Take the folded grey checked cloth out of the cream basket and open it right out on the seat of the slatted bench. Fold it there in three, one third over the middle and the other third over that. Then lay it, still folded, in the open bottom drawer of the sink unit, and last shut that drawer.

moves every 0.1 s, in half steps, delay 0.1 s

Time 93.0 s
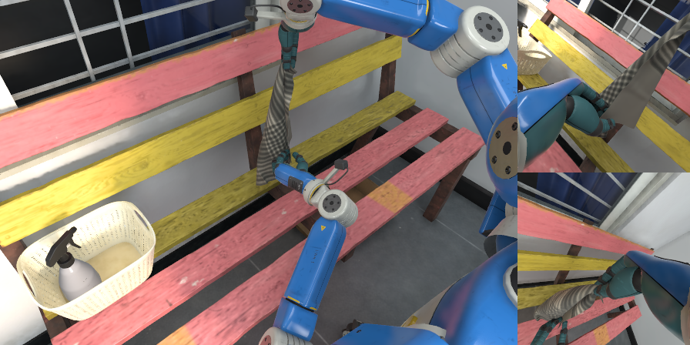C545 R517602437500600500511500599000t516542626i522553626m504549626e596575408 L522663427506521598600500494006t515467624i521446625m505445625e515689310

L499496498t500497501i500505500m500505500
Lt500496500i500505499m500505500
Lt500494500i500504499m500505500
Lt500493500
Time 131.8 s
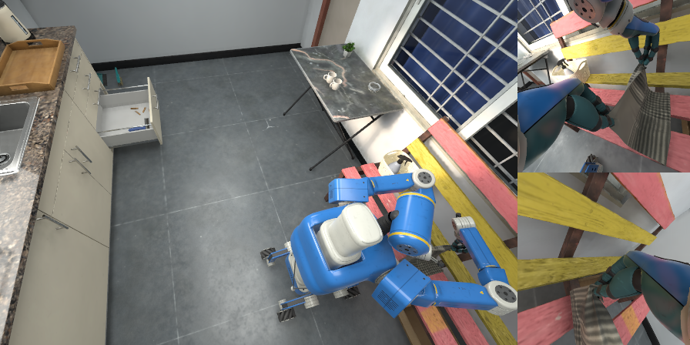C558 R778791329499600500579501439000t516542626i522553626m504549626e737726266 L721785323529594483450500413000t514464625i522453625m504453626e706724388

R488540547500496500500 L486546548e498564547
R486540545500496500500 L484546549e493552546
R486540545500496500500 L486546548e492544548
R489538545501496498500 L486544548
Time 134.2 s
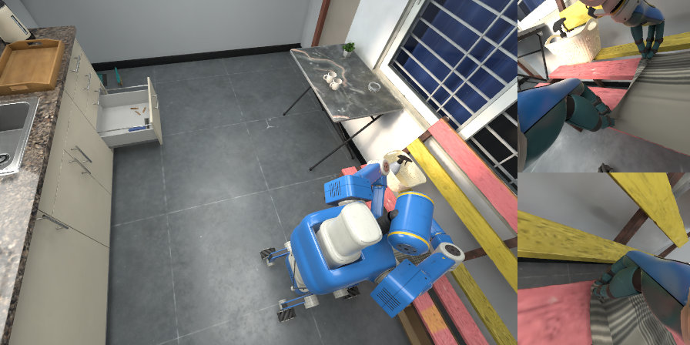C558 R766834372500600500587500451000t516542626i522553626m504549626e730754308 L709834368530594483450500413000t514464625i522453625m504453626e687760430

hold
R500498497 L500496497
hold
R500498497 L500498497
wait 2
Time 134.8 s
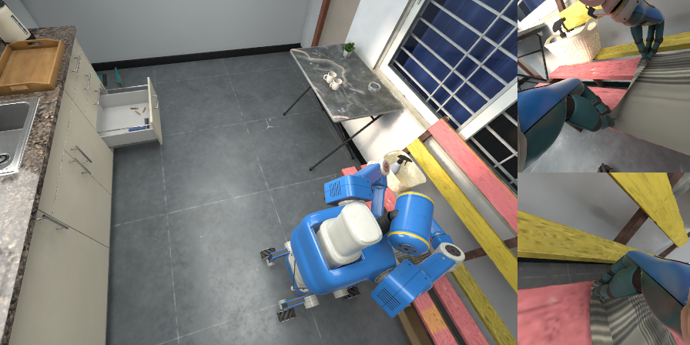C558 R766834372500600500587500451000t516542626i522553626m504549626e730754307 L709834368530594483450500413000t514464625i522453625m504453626e687760429

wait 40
Rt500511496i499493497m500496497 Lt502486496i499505498m501503498
R498496499t500503498i499500499m500504499 L499498502t501494498i500497501m500495500e490510510
Rt499491499i499510499m500512499 Lt501505499i500486502m500485500e484518513
R499494502t499485499i499514499m500517499 L497496503t501510499i500483500m500485500
Rt500484500i500514500m500516500 Lt500512499i499481500m500485500
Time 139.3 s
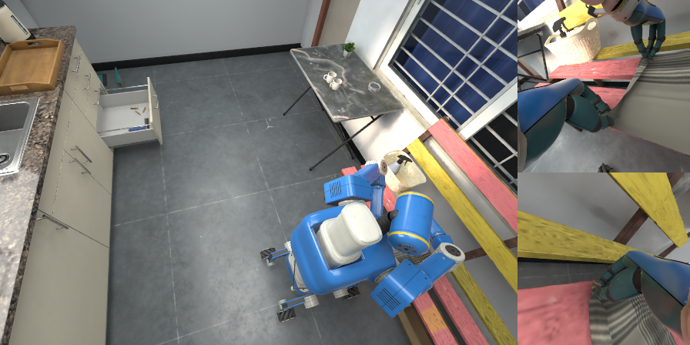C558 R766834372500600500587500451000t515541625i521555626m504553625e730754307 L709834368529594483450500413000t515463625i522449626m504447625e685762431

Rt500491500i500507500m500509500 L500494503t500507500i500489499
R498496499m500503500 L499482507i500496500
R499496502 L497466510
L496458512
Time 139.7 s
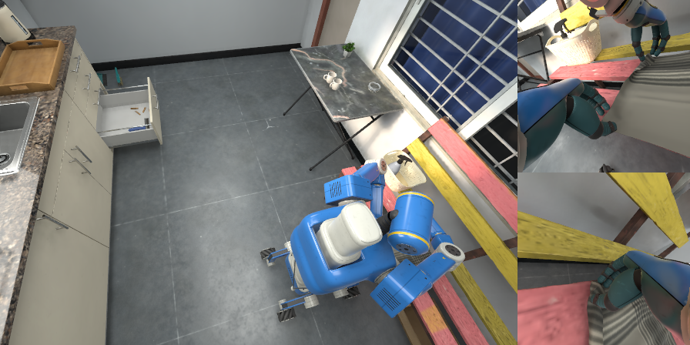C558 R766833372500600500587500451026t515526624i521567625m504568625e730754308 L708832370530594483450500413026t515474624i521432625m504433625e685762432

L496460512
L497474507
hold
hold
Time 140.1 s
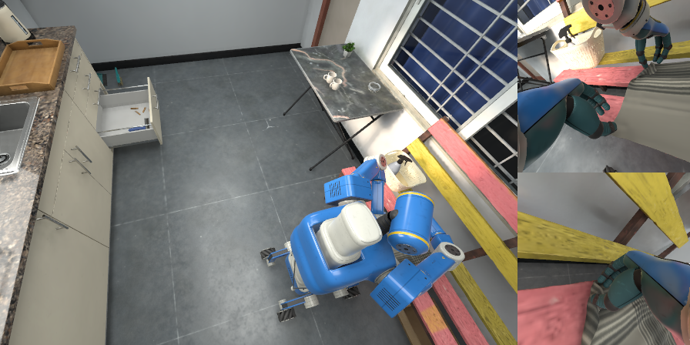C558 R766833372500600500587500451026t515526624i521567625m504568625e730754308 L708826372530594483450500413026t515474625i521433625m504432625e683757435

hold
R492488491500496500500
R484480482500490500500
R479482472
R475492467500496500500
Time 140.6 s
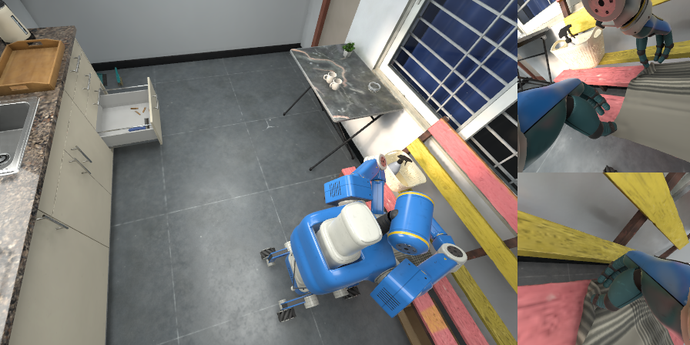C558 R765832371500600500588500452026t515526624i521567625m504568625e732752305 L708826372530594483450500413026t515474625i521433625m504432625e683757435

R475500467
R479506472
R485512483
R495518493
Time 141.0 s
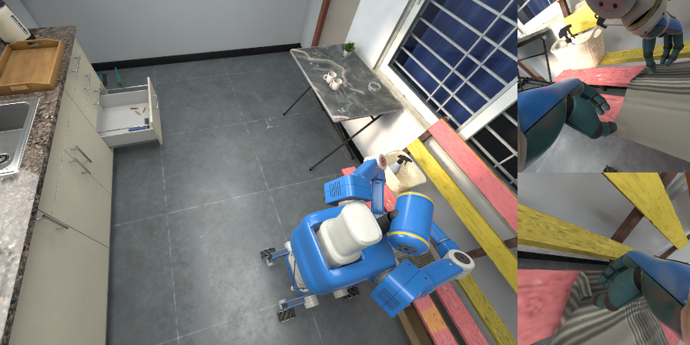C558 R761831365500600500589500455026t515526624i521567625m504568625e734751299 L708826372530594483450500413026t515474625i521433625m504432625e683757435

R499518504
R503514513
R506506521e491504524
R509500528e489502530
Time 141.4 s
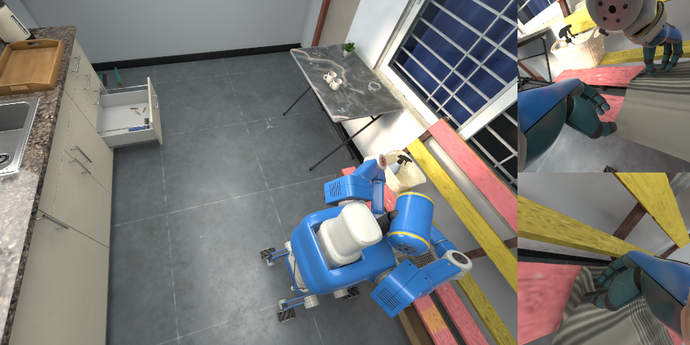C558 R760835365500600500589500455026t515526624i521567625m504568625e733754300 L708826372530594483450500413026t515474625i521433625m504432625e683757435

R510496532e486504533
R510496532
R510498532
R510498532
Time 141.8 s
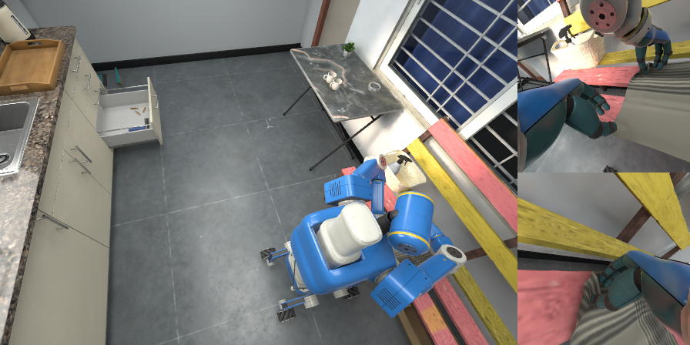C558 R762836371500600500589500455026t515526624i521567625m504568625e731754306 L708826372530594483450500413026t515474625i521433625m504432625e683757435

R510496532
R509496530
R509496530
R509496530
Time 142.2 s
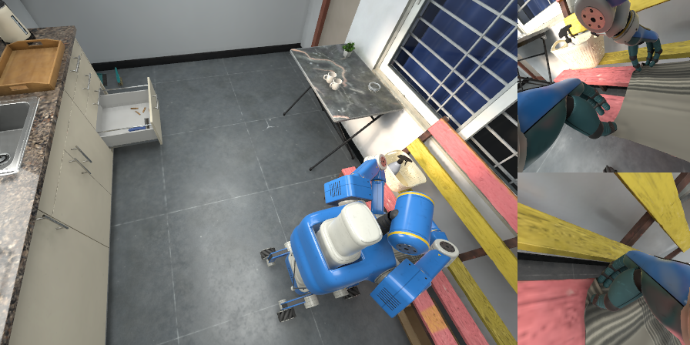C558 R764836378500600500589500455026t515526624i521567625m504568625e727756313 L708826372530594483450500413026t515474625i521433625m504432625e683757435

R507488529
R504478527
R500468523
R496464520
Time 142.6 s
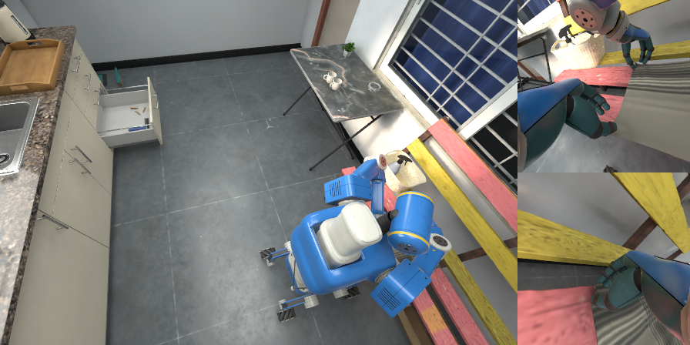C558 R766835384500600500589500455026t515526624i521567625m504568625e723757319 L708826372530594483450500413026t515474625i521433625m504432625e683757435

R497474513
hold
hold
hold
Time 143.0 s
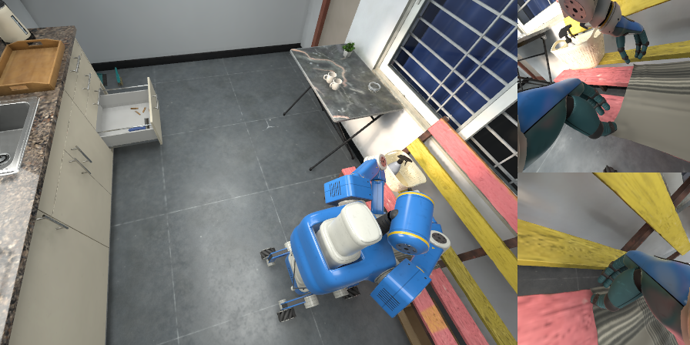C558 R765830388500600500589500455026t515526624i521567625m504568625e721755322 L708826372530594483450500413026t515474625i521433625m504432625e683757435

R501486470500486500500e533474457 L506486512503514503500
R501476444500472500500e559460414 L511474522506528505500e481430533
R502474437500472500500 L510474513506532505500e514380501
R498482455502478501500 L506480512506524505500e545338451
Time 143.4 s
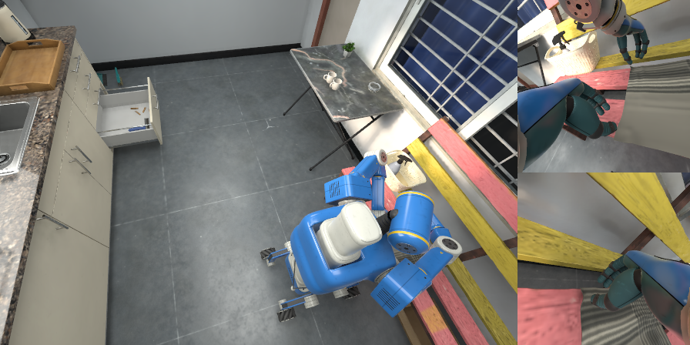C558 R766827381500600500594500466026t515526624i521567625m504568625e728751314 L709823375525595482440501420026t515474625i521433625m504432625e681751439

R501484464502484501500 L508484519506516505500e544332433
R499486466500484500500 L507484523506512505500e527362429
R499482460500480500500 L508480522506516505500e510378434
R500476446500472500500 L511474527508526506500e495376434
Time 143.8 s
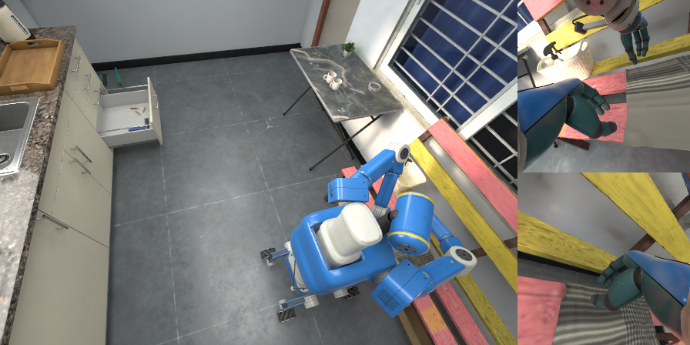C558 R766824373500600500598500479026t515526624i521567625m504568625e734746302 L710821379520596483430502428026t515474625i521433625m504432625e689720427

R500472433500466500500 L514468530510532510500e474390456
R493472430500464500500 L516468531511536509500e457424499
R486476435499464502500 L520474526509536508500e449460534
R479480444499464502500 L525480523509536508500e450478542
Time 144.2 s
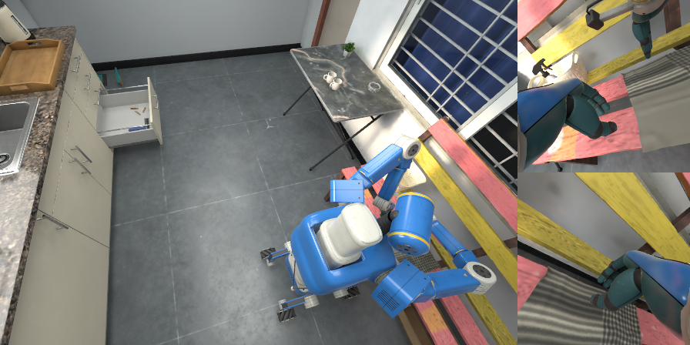C558 R766819360501600500600499503026t515526624i521567625m504568625e738739284 L713815385511598485415501447026t515474625i521433625m504432625e684699419

R474484453500464500500 L527484517509536505500e458488538
R467488458502464501500 L527486511509538502500e464498538
R462488461500464503500 L529488508507538501500e469504534
R457490467499464502500 L531492507506538499500e476508529
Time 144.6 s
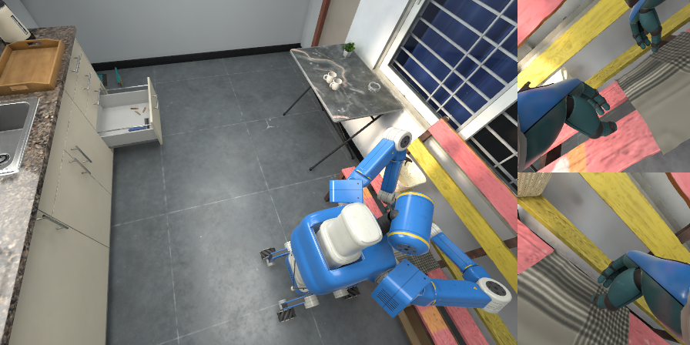C558 R760817350500600501596500529026t515526624i521567625m504568625e738734268 L718812388504599489404501471026t515474625i521433625m504432625e675696427

R453492469500462500500 L533494504506538499500e484508520
R453494469500464500500 L534496502506538499500e495504506
R450494470500464500500 L537496502506538499500e503500497
R452494474500464500500 L538498500506538499500e509500492
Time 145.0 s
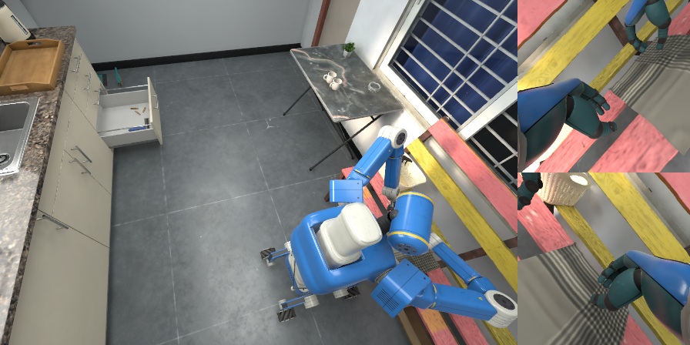C558 R752816345500600500586500550026t515526624i521567625m504568625e736730256 L725812390502600492400501495026t515474625i521433625m504432625e671696431

R452496479500462500500 L537500499506538499500e512504492
R455498486499464502500 L537502499506536499500
R455502495499464502500 L537502499506536499500
R454506506502466501500 L537504496506538499500
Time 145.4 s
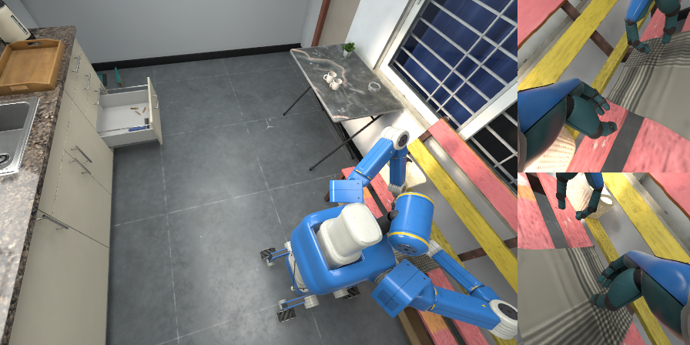C558 R741815340500600500568500573026t515526624i521567625m504568625e734728248 L734813390500600497403501525026t515474625i521433625m504432625e674697430

R454510519502466501500 L538508495504538498500
R452514533500466500500 L543512491501538498500
R455516543500468500500 L546518491501538498500
R456518551500468500500e517506558 L546520488500538500500
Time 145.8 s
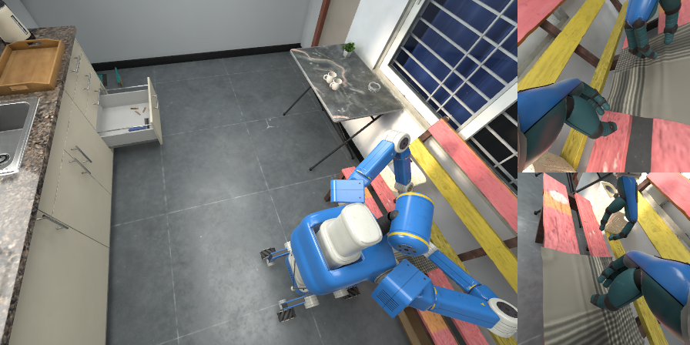C558 R731818345500600500548500588026t515526624i521567625m504568625e734729250 L742815389500600500414500551026t515474625i521433625m504432625e678701429

R456520554500468500500 L544522487500538500500
R457518556500468500500 L544524487498538499500
R456520554500468500500 L544528487498538499500
R456520554500468500500 L544528484500538500500
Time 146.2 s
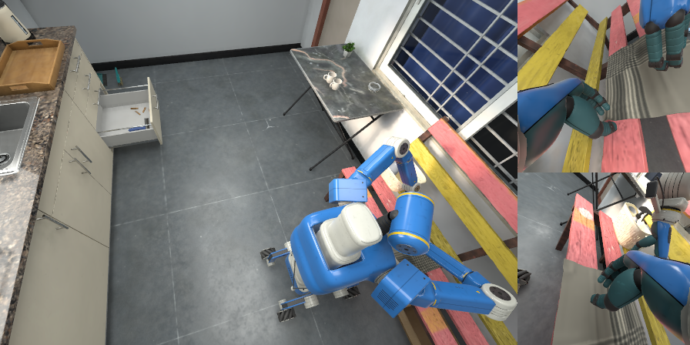C558 R722823356500600500526500597026t515526624i521567625m504568625e737731262 L752821387500600500432500573026t515474625i521433625m504432625e684712430

R456520554500468500500 L544528484501538498500
R459518554502468501500 L544526484500536497500
R465514543502472501500 L536522488498530499500
R480506522 L519510492
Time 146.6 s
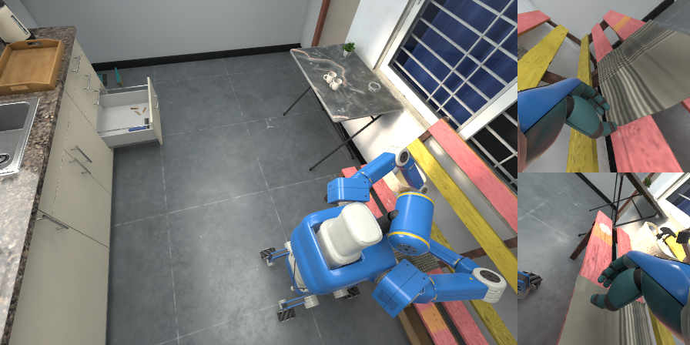C558 R713827367500600500503500600026t515526624i521567625m504568625e738732277 L761827384500600500453500588026t515474625i521433625m504432625e691726426

hold
R498496499 L498494499501500498500
L498496499
R500504500500498500500 L498504499
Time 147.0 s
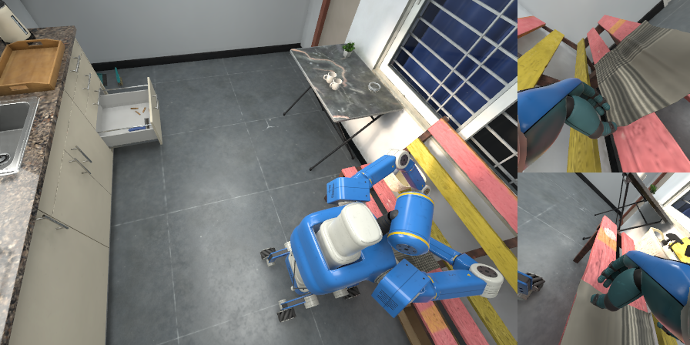C558 R712828368500600500499500600026t515526624i521567625m504568625e738732281 L763828383500600500457500590026t515474625i521433625m504432625e693730424

R500516503500496500500 L496516499500502500500
R500528503501494498500e500514516 L496526499501504498500
R499532504500494497500e500522516 L496530499501504498500
R500528503498494499500e500522513 L496526499500504500500
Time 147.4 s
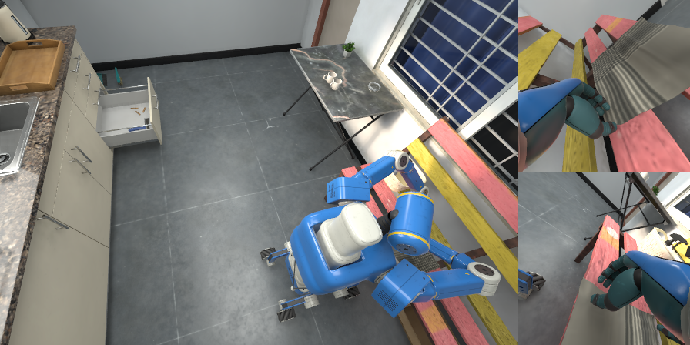C558 R712832369500600500496500600026t515526624i521567625m504568625e738734282 L762832383500600500459500591026t515474625i521433625m504432625e694732424

R499518502e501514506 L496518499
R498510499e500510503 L498510499
R498510499e501510498 L498508499
R498508499e501508498 L498506499
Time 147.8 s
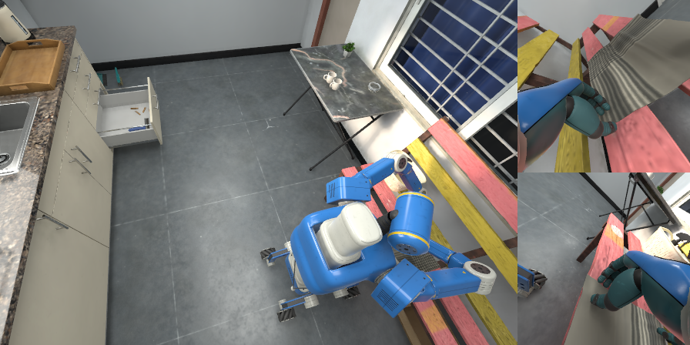C558 R712836370500600500494500600026t515526624i521567625m504568625e738737284 L762836383500600500460500592026t515474625i521433625m504432625e694736424

Re500508500
hold
hold
hold
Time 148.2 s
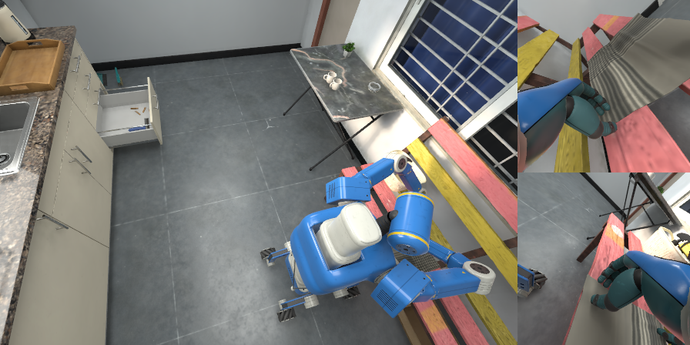C558 R712836370500600499494501600027t515526624i521567625m504568625e738738284 L762836383500600500460500592026t515474625i521433625m504433625e694737424

R501504496t501506500i500496500m500496500 L500504497t500493500i500504500m500505500
R501504493 L501506496
R501506493i500496500m500496500 L501506496i500505500m500505500
R501506493t500505500i500496500m500496500 L501506493t500492499i500505500m500505500
R501506493t500505500i500496500m500496500 L501508493i500505500m500505500
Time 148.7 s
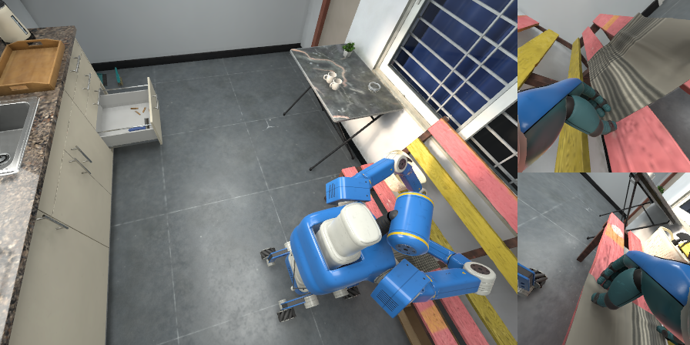C558 R712836369501600499494501600020t515529625i521564625m504564625e738738283 L762836383500600500460500592021t515472625i521437625m504437625e695737423

R499506492t500505500i500496500m500496500 L501508493t500493499i500505500m500505500
R499506492t500505500i500496500m500496500 L501506493500500500500t500494500i500505500m500505500
R501506493t500505500i500496500m500496500 L499506494t500495500i500505500m500505500
Rt500505500i500495500m500495500 L498506496t500494500i500505500m500505500
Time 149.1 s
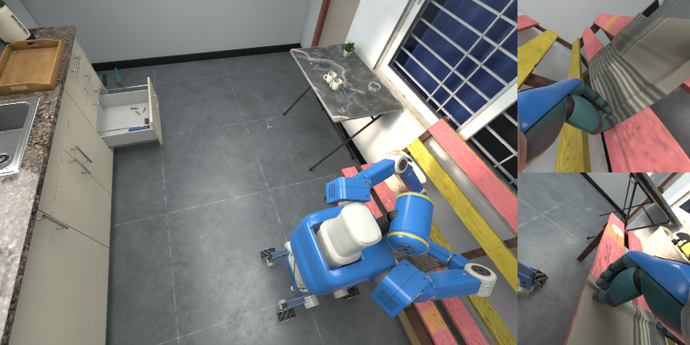C558 R712836368500600500494501600009t515534625i521559625m504559625e738738282 L763836381500600500460500592008t515466625i521443625m504444625e695737422

Rt500505500i500495500m500495500 Lt500492499i500505500m500505500
Rt500506499i500495500m500495500 Lt500491499i500506499m500505500
Rt500507500i500495500m500495500 Lt500491499i500506499m500505500
Rt500507499i500494499m500495500 Lt500491499
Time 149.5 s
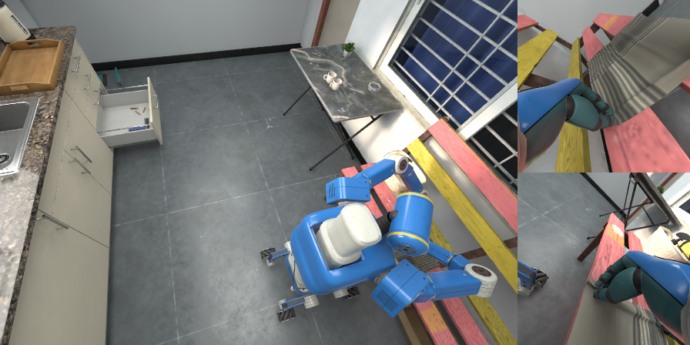C558 R712836367500600500494500600002t515537625i521554626m504554625e738738282 L763836381500600501460499592000t515463625i521448626m504449626e696737422

Rt501503499i500494499m500494500 Lt501493498i499503499m500502499
Rt501507498m500498499 Lt501488496i499506498m501504498
Rt501512497i499493498m500497498 Lt501485495i499508497m501505497
R502496494t502517495i499492497m501497497 L498496499
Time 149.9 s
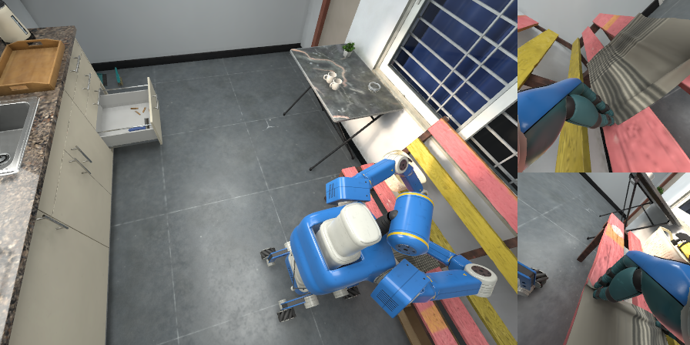C558 R712836367500600500494500600000t515537626i521551626m504550626e738738282 L763836381500600501460500592000t515462626i521450626m504451626e696737422

R502478491 L500478497
R502462488e499462489 L502462491
R501454486e497454487 L503454484
R504458480e497456482 L502456478
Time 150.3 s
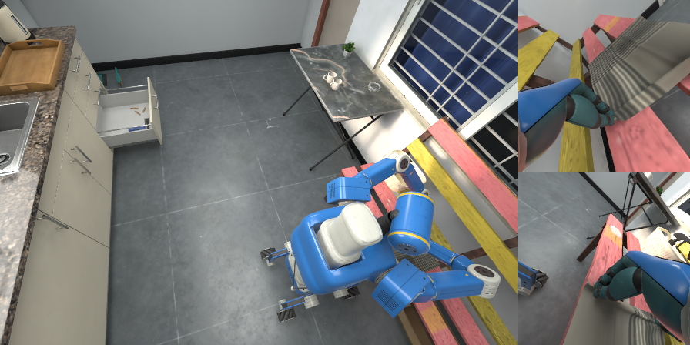C558 R713833366500600500494500600000t515539626i522551626m505551626e738734280 L764833380500600500460500592000t515462626i522451625m505451626e695733422

R505464475e496460476 L505462475
R504474480e497470482 L504472480
Re498484493
hold
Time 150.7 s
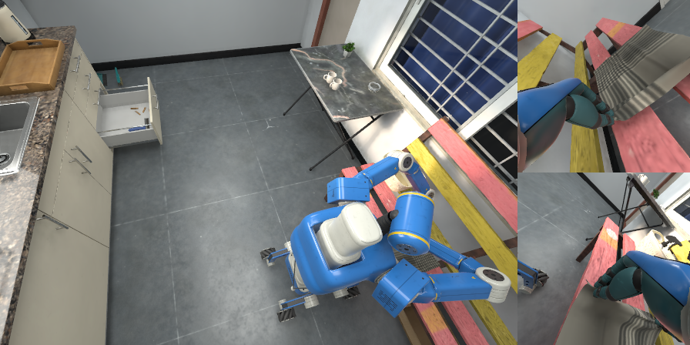C558 R714826362500600500494500600000t515539626i522551626m505551626e738726276 L765826376500600500460500592000t515462626i522451625m505451626e696728420

R500498500500500500500
R498498499
hold
hold
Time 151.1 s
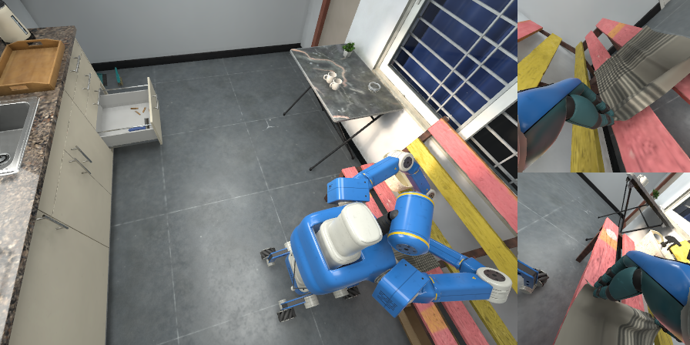C558 R714825362500600500494500600000t515539626i522551626m505551626e738726276 L764825376500600500460500592000t515462626i522451625m505451626e696728420

hold
hold
R502490481506500499500 L504488483504498501500
R506482464510500500500 L509480464507496503500
R511480452512500502500 L511478452510496503500
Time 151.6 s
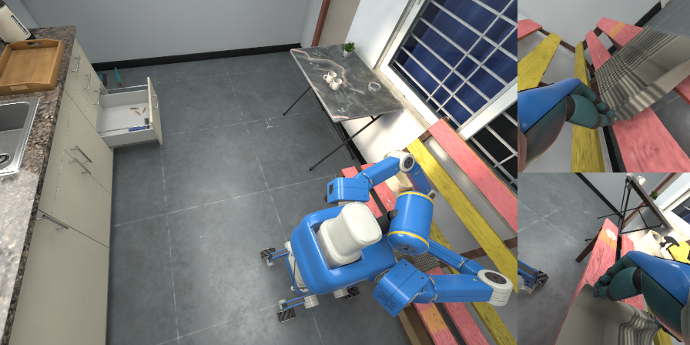C558 R714824360500600502494498600000t515539626i522551626m505551626e738726273 L765824374499600502460498591000t515462626i522451625m505451626e696727419

R508482452510500500500 L511480452510496503500
R508488452513500500500 L509486454512498504500
R509494451516500500500 L511490452513498506500
R512500450517500501500 L512496450515500507500
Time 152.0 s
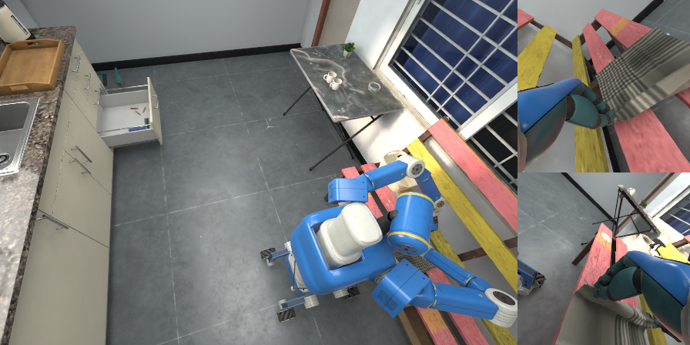C558 R716821350500599511494489599000t515539626i522551626m505552626e736728257 L768821364496599510458489590000t515462626i522451625m505451626e700721407

R511502452517500501500 L511502452516500505500
R509508454517500501500 L511508452516500505500
R510516456517500501500 L510514456515500507500e516528436
R510522459516500500500 L511520458515500507500e513542446
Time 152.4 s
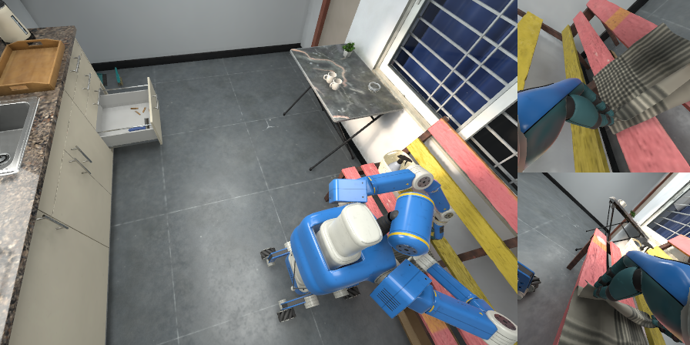C558 R719823341499597523495477597000t515539626i522551626m505551626e731734240 L770823355491597521458477588000t515462626i522451625m505451626e705721392

R509524461516500500500 L510524459515500507500e512550448
R507528462516500500500 L507528462515500504500e512554448
R506532464517500501500 L508528465515500504500e508560449
R505536468516500500500e479534475 L505534468513500506500e502572450
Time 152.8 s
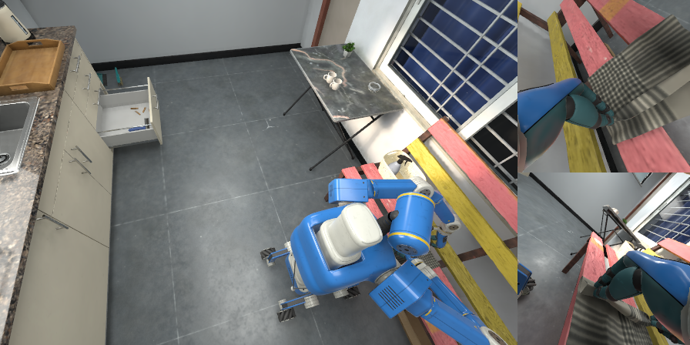C558 R721828333498594534495466594000t515539626i522551626m505551625e724743228 L773828347486594531460466585000t514462626i522451625m505451626e707730381

R507534472516500500500e470548470 L506534474513500506500e498576449
R505522484e475544477 L501522486509500502500e498552467
L499506494
hold
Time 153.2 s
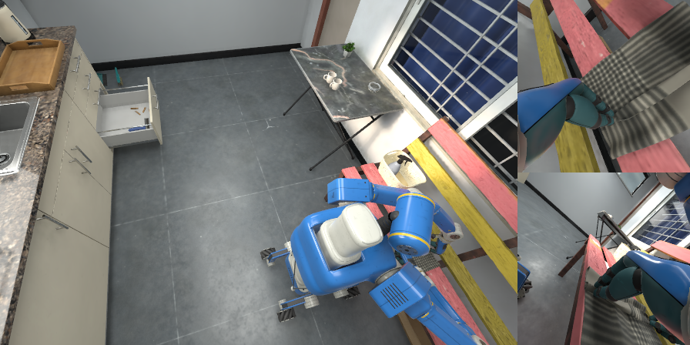C558 R723834328498591542495458590000t515539626i522551626m505551625e718752221 L774834342482591538461458582000t514461626i522451625m505451626e707743372

L496498502500500500500
R499498502
hold
hold
hold
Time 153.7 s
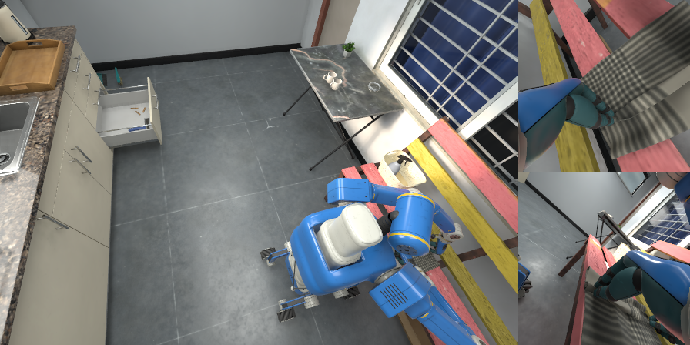C558 R723834328498591542495458590000t515539626i522551626m505551625e718753221 L774834342482591538461458582000t514461626i522451625m505451626e707743372

L497496503
R497498503
hold
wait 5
R499496502494500501500t501512496i499493498m500498499 L496498502494500498500t502488496i499505498m500502498
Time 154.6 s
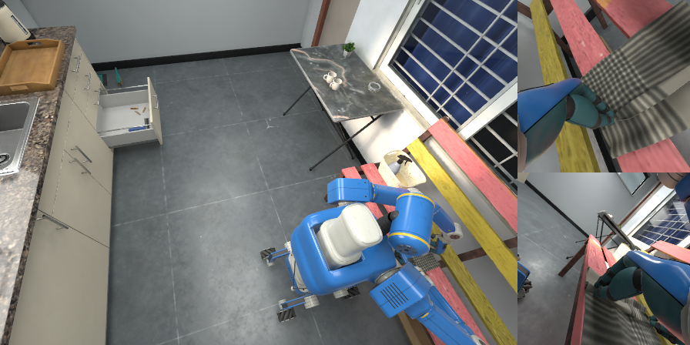C558 R722834328498591542495458590000t515539626i522551626m505551625e718753221 L774834343482591538461458582000t514461626i522451625m505451626e707743372

R500496503487500500500t500502498i499502500m499505500 L496498502488500496500t501497498i499496500m499494500
R499494504486500499500t500491499i499511500m499513500 L497496503484500495500t501508499i500485502m500486500e503496541
R499494502483500499500t500488499i500515501m500514500 L497496503482500493500t501513499i500482501m500486500
R500496500477500500500t500488499i500515499m500511500 L496496502478500490500t501514500i499484500m500487500
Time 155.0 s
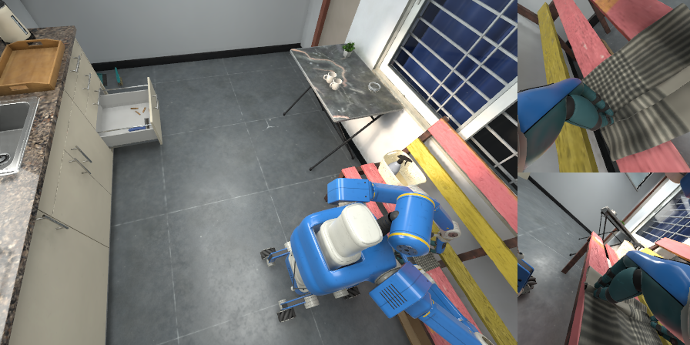C558 R723834329498593536495463593002t515537625i521553626m504556625e721749224 L774834342485593532460464585001t515462625i522446626m504445625e708741377

R500496500469500500500t500493500i500509499 L497496500470500486500t500507500i499493499m500493500
R499496502464500499500t500498500 L498496499466500485500i500499499
R501496498463500498500i500501500 L498498496467500486500
R502498491468500498500 L500498490473500489500
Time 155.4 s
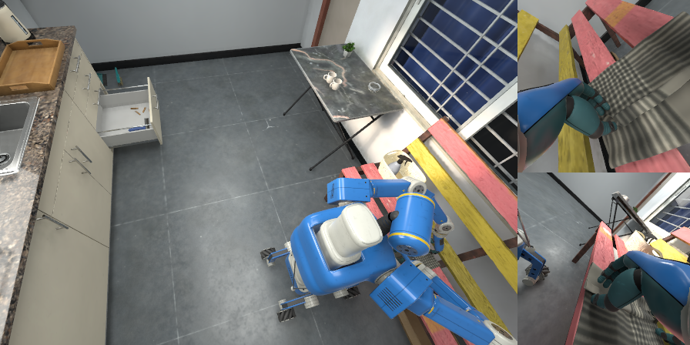C558 R723834328499598518495482598026t515526624i521567625m504567625e728736235 L774834341493599514458485589026t515474625i521432626m504433625e707740390

R504498483477500500500 L503498484484500492500
R506498474487500500500 L503498474491500495500
R507498469 L505496468
R507498467 L507498467
